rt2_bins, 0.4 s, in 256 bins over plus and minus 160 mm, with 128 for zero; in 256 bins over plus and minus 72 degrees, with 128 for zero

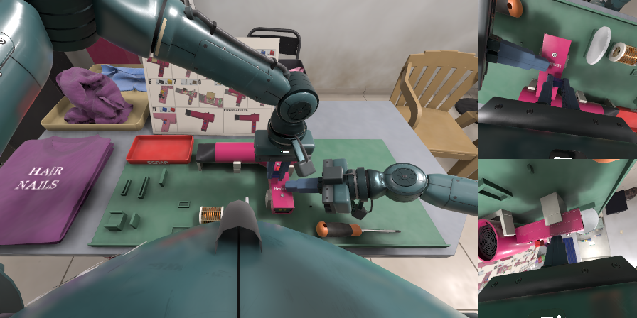R 351 -125 93, 24 86 -45, -96 27 0, 0. L 376 -88 113, 0 -1 -100, 0 100 -1, 18. Base. Head 0 52. Camera 104 -1 508, 62 0 -78, 0 -100 0

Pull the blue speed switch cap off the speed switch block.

0 132 128 133 128 128 128 255 125 176 106 128 128 128 255 128 128 128 128 128
